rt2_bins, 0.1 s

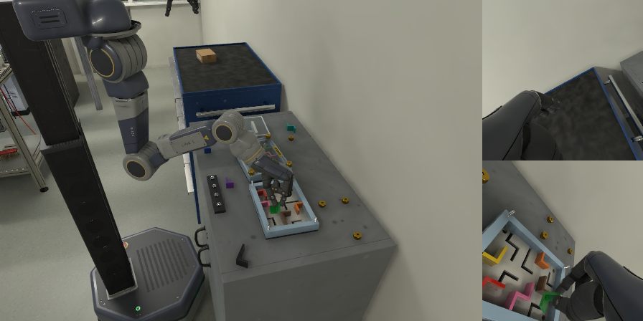R 364 -501 72, -11 -36 -93, 90 -43 7, 0, tips 15 39 124, 16 55 126, 6 45 64, -10 42 57, -22 41 52. L 398 311 383, 0 0 -100, -100 0 0, 96, tips 15 12 123, 21 -106 124, 4 -106 125, -13 -107 122, -28 -104 102. Base. Camera 17 -979 643, 36 72 -60, 90 -44 0

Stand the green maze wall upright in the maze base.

0 127 127 128 139 123 129 255 128 128 128 128 128 128 128 128 128 128 128 128 128 128 128 128 128 128 128 128 128 0 128 128 128 128 128 128 128 128 128 128 128 128 128 128 128 128 128 128
